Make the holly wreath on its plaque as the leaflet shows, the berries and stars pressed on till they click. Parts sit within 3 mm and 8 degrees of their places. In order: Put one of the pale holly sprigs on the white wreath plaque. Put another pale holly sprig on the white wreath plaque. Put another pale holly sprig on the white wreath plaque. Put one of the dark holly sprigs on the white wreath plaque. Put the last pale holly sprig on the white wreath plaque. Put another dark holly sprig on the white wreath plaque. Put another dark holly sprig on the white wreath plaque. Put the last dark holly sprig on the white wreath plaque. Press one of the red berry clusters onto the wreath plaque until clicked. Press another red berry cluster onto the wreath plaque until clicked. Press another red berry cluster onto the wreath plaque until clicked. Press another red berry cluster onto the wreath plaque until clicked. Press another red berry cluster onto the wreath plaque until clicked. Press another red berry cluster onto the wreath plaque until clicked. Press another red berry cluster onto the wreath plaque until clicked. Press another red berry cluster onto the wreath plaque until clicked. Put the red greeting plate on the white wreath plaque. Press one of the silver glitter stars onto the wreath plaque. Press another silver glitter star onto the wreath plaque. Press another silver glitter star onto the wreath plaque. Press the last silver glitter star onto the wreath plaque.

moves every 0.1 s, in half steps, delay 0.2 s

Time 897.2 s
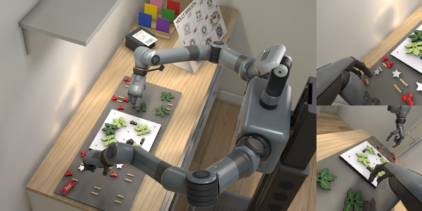C548 R506860580499600501476501403029t517515609i527577609m506543574r487540566e592819628 L465846481501600499590499456033t517487623i527420625m506456575r487460567e551767414

R503516501502498499500
R502504499
hold
hold
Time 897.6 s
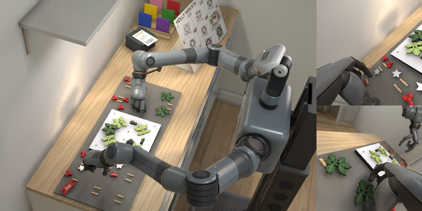C548 R508867583499600501490501400029t517515608i527578609m506543574r487540566e591821627 L465846481501600499590499456033t517487623i527420625m506456575r487460567e551767414

R500502500
R503504501499500498500
R503508501
R501510502
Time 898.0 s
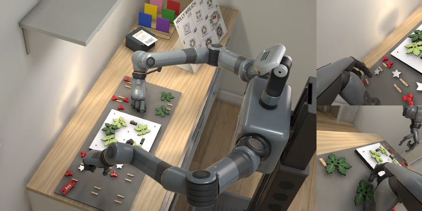C548 R508868583499600501490501400029t517515608i527578609m506543574r487540566e591821627 L465846481501600499590499456033t517487623i527420625m506456575r487460567e551767414

R501510502
R501510502
hold
R500504500
